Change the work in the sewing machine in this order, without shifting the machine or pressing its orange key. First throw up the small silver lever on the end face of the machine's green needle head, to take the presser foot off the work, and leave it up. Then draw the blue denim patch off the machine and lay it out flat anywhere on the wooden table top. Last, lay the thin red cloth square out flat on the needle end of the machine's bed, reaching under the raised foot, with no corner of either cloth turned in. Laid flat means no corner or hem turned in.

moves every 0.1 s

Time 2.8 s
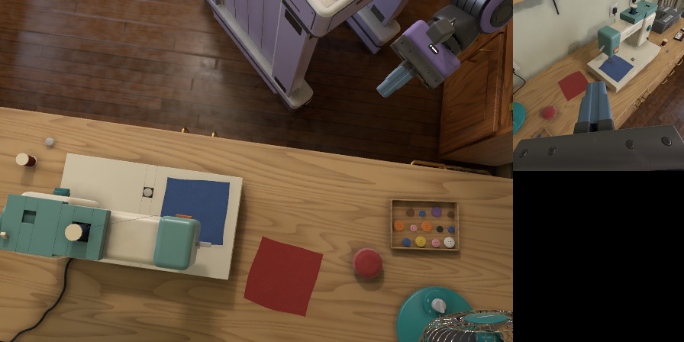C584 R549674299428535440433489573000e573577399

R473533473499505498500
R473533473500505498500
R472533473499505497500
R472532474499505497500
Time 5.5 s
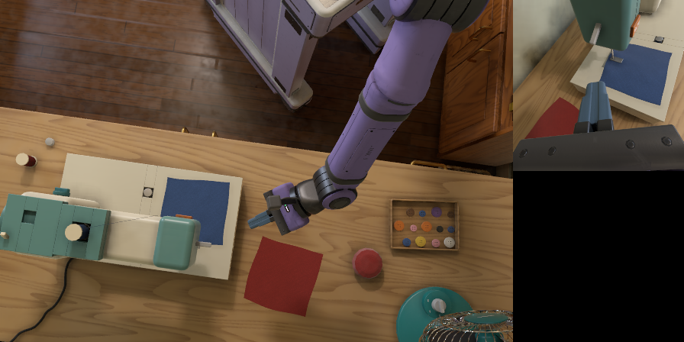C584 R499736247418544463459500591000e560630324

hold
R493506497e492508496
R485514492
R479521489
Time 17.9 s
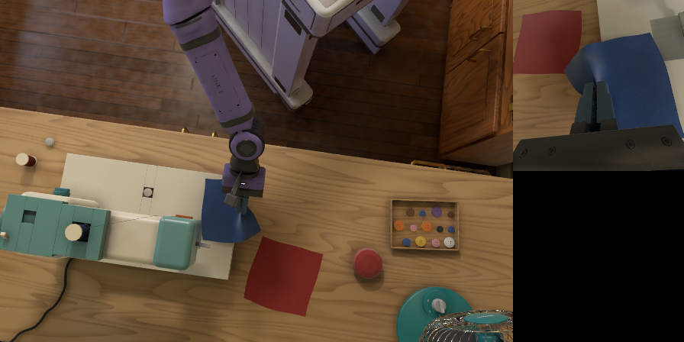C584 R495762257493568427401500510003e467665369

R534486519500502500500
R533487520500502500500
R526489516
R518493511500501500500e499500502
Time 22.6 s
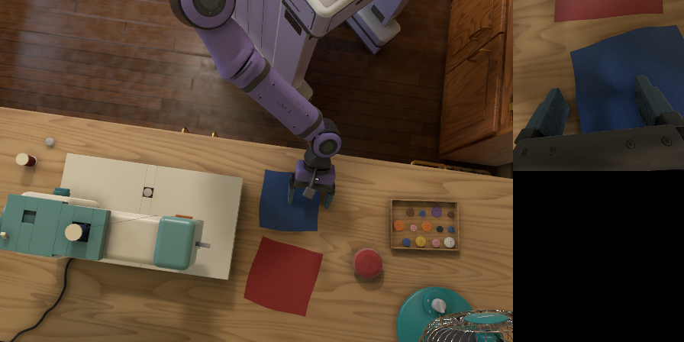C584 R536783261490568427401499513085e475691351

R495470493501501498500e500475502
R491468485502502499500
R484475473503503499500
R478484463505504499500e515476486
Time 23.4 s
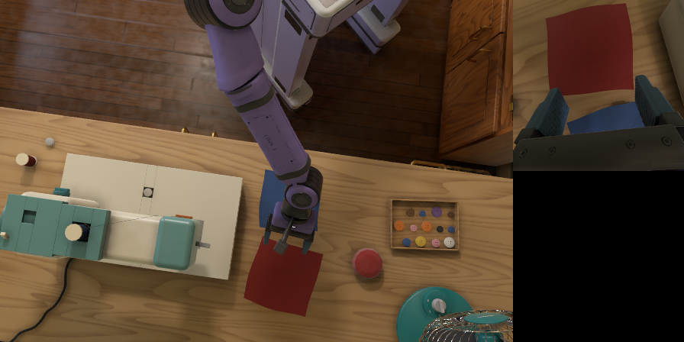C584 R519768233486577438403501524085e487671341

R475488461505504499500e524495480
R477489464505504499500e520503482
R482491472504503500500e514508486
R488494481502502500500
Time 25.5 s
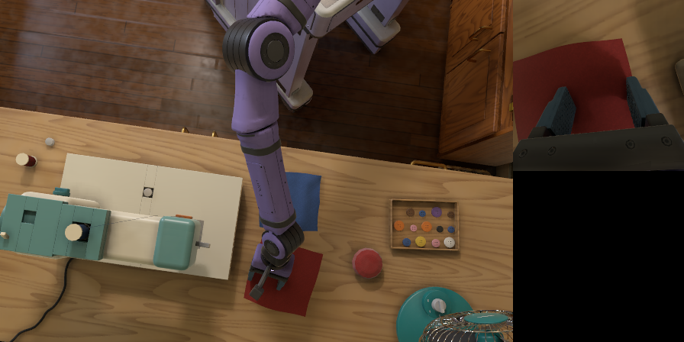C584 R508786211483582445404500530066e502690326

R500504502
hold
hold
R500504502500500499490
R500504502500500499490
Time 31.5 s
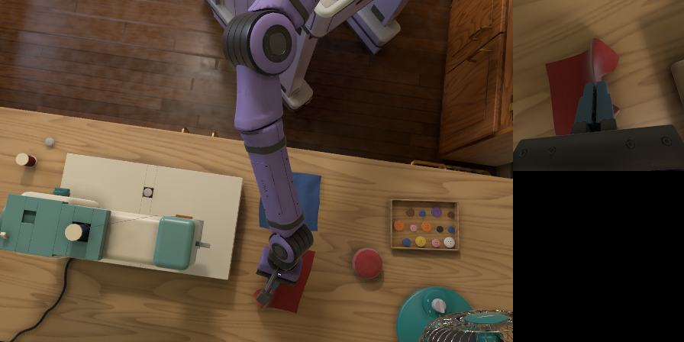C584 R513775210483582445404500530002e503684326

R509466499e501479502
R507463499e500478503
R506461499e499478504
R504460500
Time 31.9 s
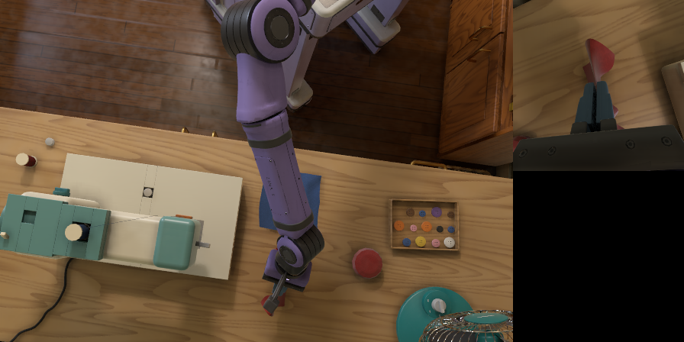C584 R515759209483582445405500530002e502674327

R504461500
R504468500
R503476500
R501486501
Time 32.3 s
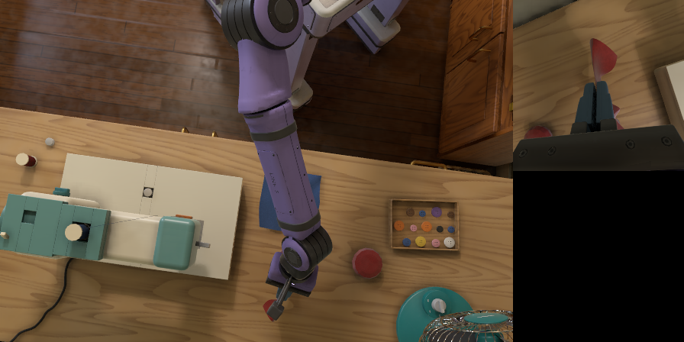C584 R517747209483582445405500530002e503665329

hold
hold
hold
hold
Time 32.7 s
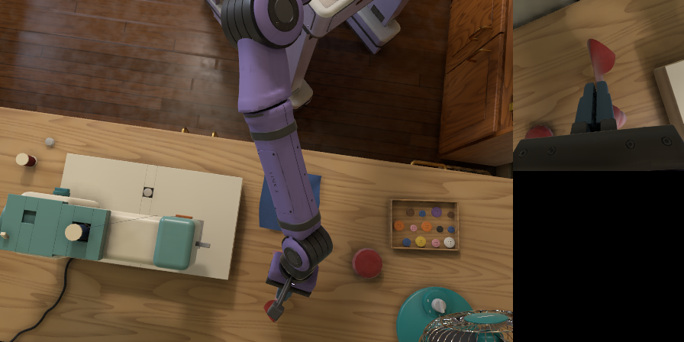C584 R517747209483582445405500530002e503665329

R496497512498499500500e489496509
R490496524497497500500e479487519
R484495536496496501500e474479528
R483496544495496501500e472476533
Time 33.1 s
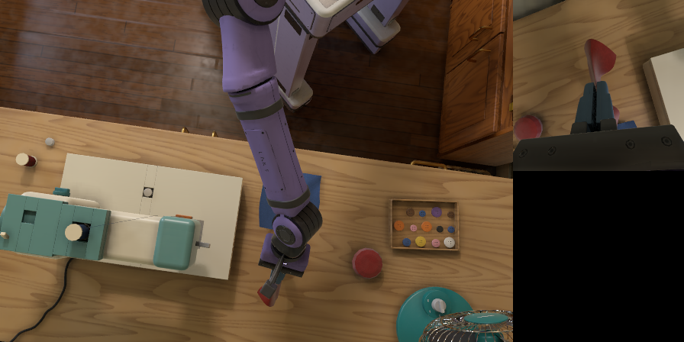C584 R512746220484579441403500525002e496659336

R480495549495495501500e469477538
R479495550495495501500e468482541
R479495550495495501500e466488544
R478496549495495501500e466495546
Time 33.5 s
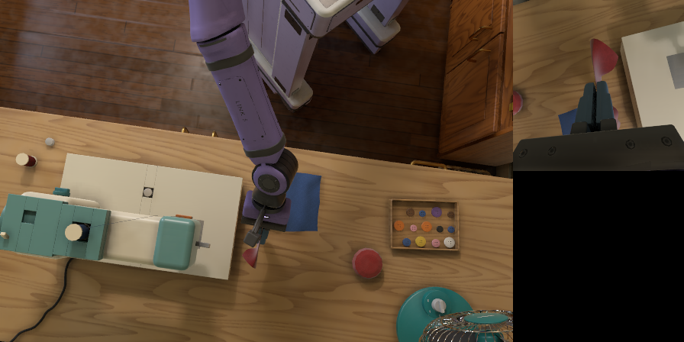C584 R503744242488574434402500518002e482651354

R474498544495495501500e468500545
R471500537496496500500e472504541
R468503528498498500500e479505533
R466506521e486504524
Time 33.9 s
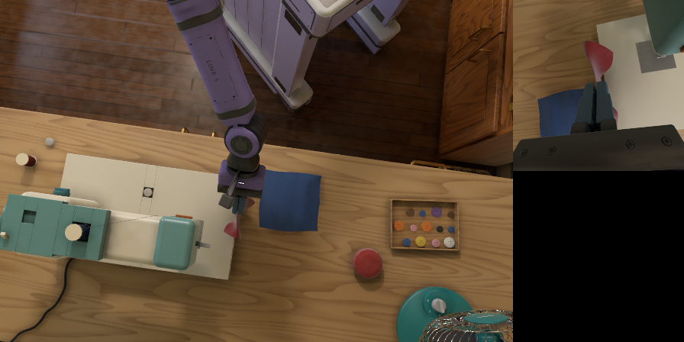C584 R490745256490571430401500514002e469652372

R464508515
R463509512
R463509511
R463508511
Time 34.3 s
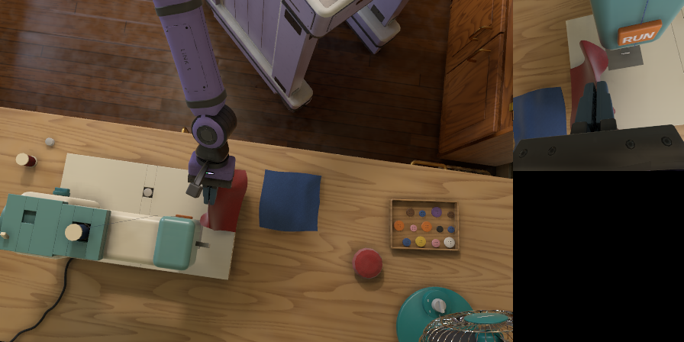C584 R473750261490571430401500514002e466653379

R464508511
R464508510
R464509511
R464509511
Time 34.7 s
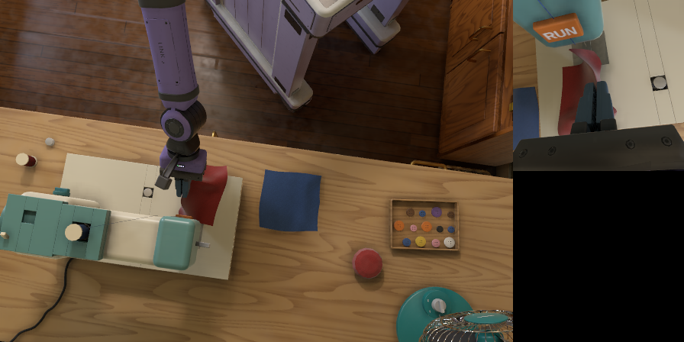C584 R457754266491571430401500514002e465653381

R466509510
R471509509
R486512506
R500515502
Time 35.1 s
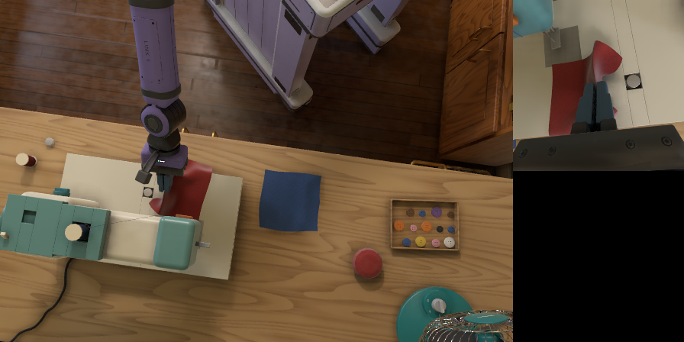C584 R448760268491571430401500513002e464656381

R507516500
R509516500
R510515500
R509513499
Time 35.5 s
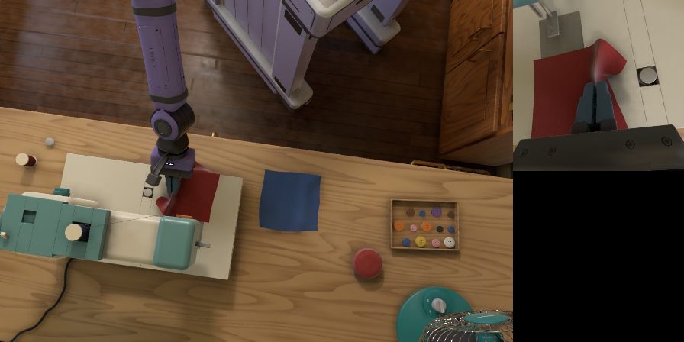C584 R452767268490571430401500514002e460665383

R506508500
hold
hold
hold
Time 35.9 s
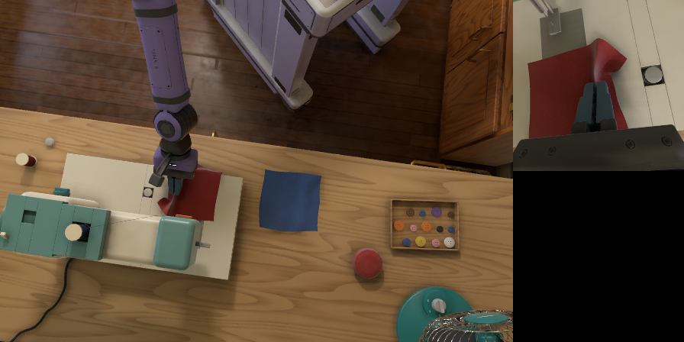C584 R452768267490570430401500514002e460667383

R501503502
R501503502500500500540
R501503501500500500540
R501503501501500499540
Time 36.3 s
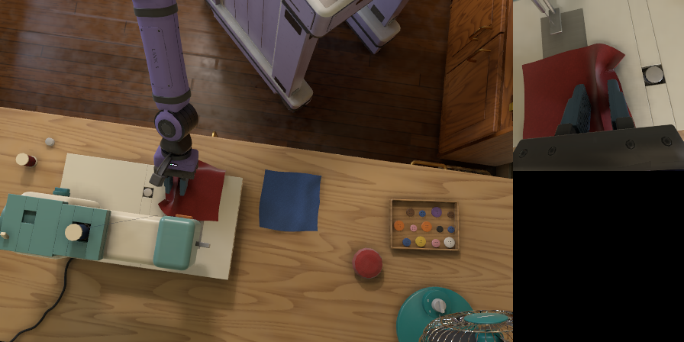C584 R453768267490570430401500514036e459668384

R500503501501500500540
R499503502500500500533
hold
hold
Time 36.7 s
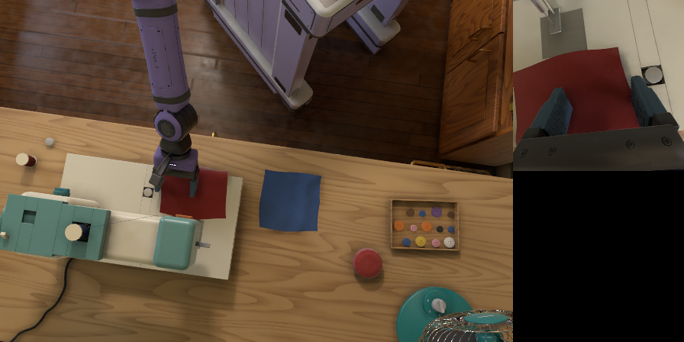C584 R452768267490570430401500513076e460668384

hold
R501501502
R503493502
R506482504
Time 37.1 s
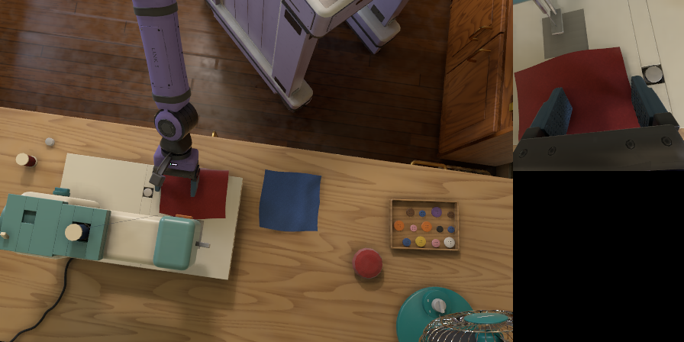C584 R453766268490570430401500513077e460667384

R515474508
R522474512e499483515
R523479511e499488514
R517484509e500491510
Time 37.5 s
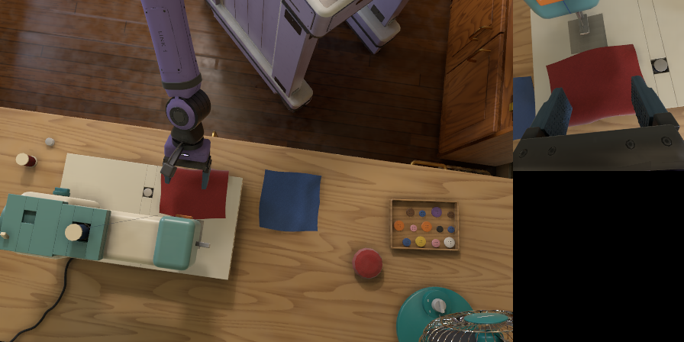C584 R462756272490571430401500514077e460659389

R510491505e500495505
hold
hold
hold
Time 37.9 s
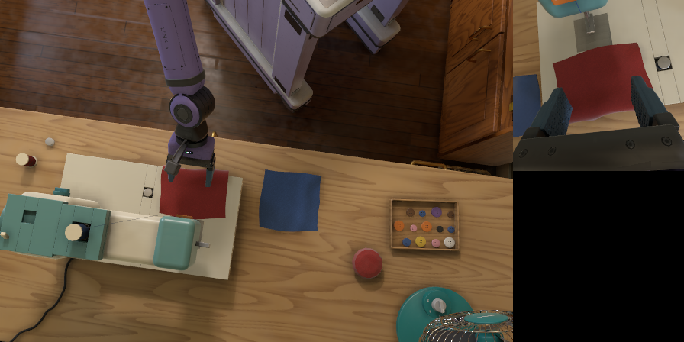C584 R463755273490571430401500514077e460658391

hold
hold
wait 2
R501511500499499500518
R501523500498498500500
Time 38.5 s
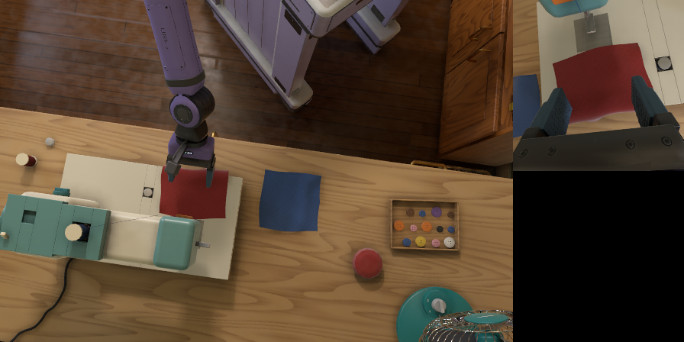C584 R463757272491570429401500513087e459660391

R501525500497498500500
R501520500
R500515499
R500511496499500500500
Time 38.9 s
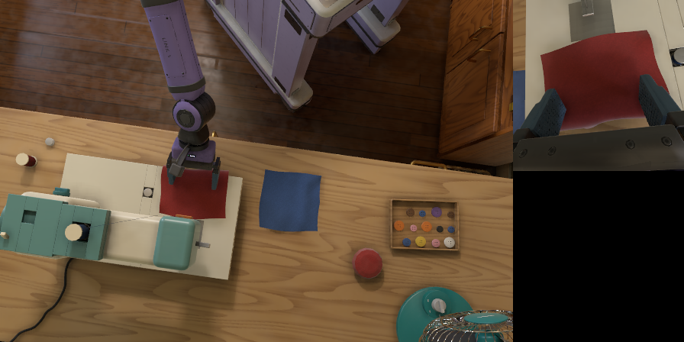C584 R463767272492568428401500511094e456673392

R500506490498501501500
R500502485498502500500
R499502481
R500502480498501500500
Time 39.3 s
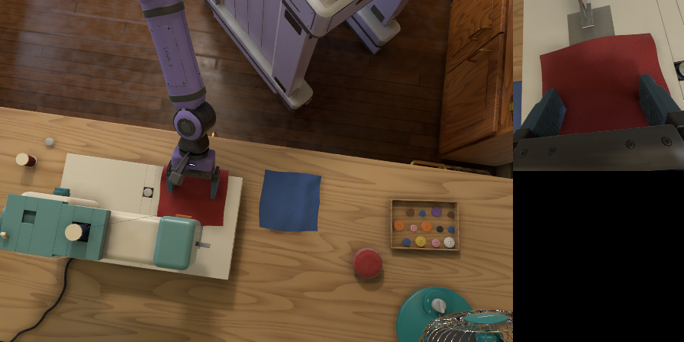C584 R463767265491567426401500512094e456677388

R500502481498502500500
R500502481498502500500
R500502481498501500500
R500502483498501500500
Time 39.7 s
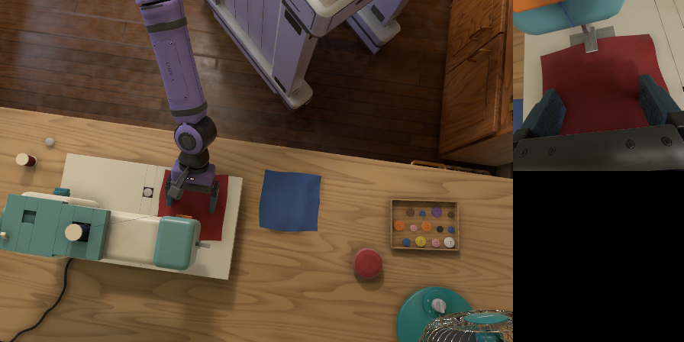C584 R462767257488564424401500515094e458681382

R501502490
hold
hold
R501492502e499496502
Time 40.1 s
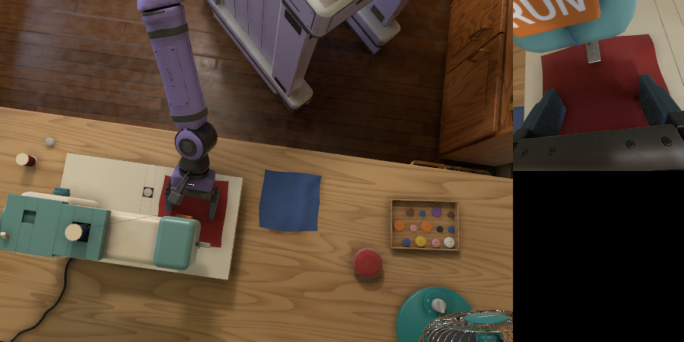C584 R462767254488564424401500515094e459682381

R501481505
R502470512502500500500
R504465520504500499500
R506460525505499499500
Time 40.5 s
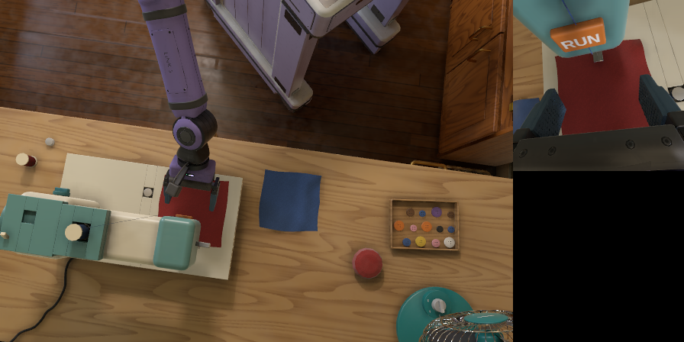C584 R463755260488567426401500515094e459668384

R507458530506499499500
R508457531506499499500e522431509
R507459529506499499500
R505468524505499499500
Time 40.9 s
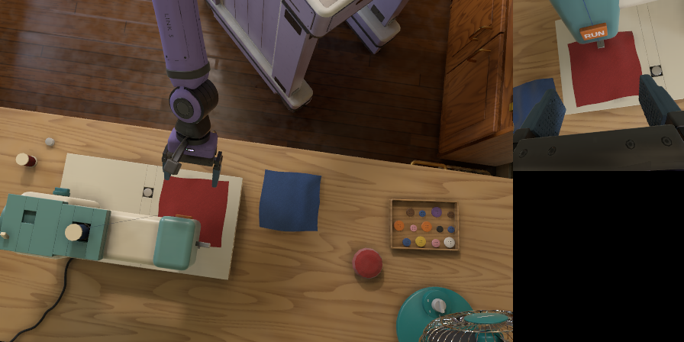C584 R466737273490573432401500514094e468639388

R504477517503499499500
R503488509
R501495504501500500500
hold
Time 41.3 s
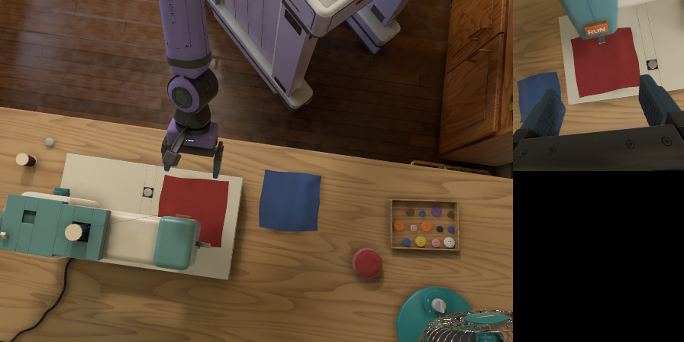C584 R467733276491574434401500514094e475628388

hold
hold
hold
R501499501
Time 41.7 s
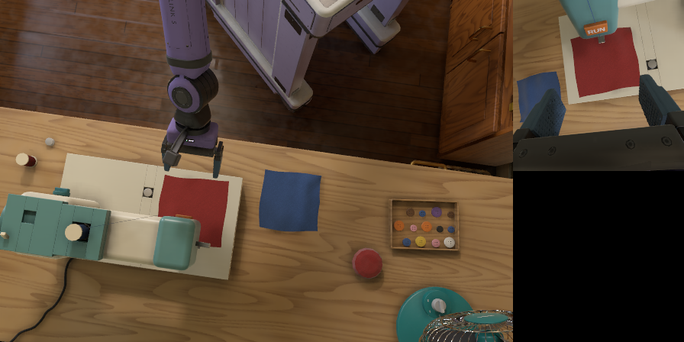C584 R467733276491574434401500514094e476627387

hold
R501499501
hold
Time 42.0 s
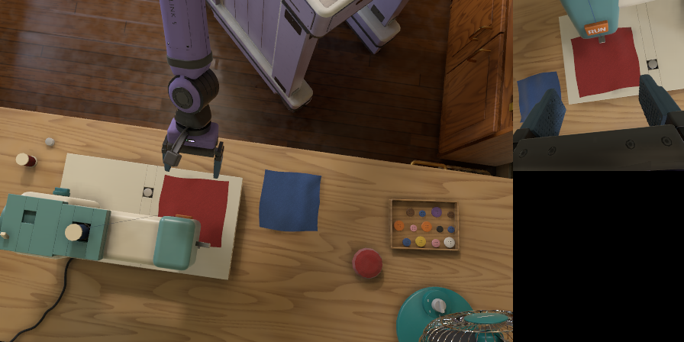C584 R467733276491574434401500514094e476628387

hold
hold
hold
hold
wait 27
done
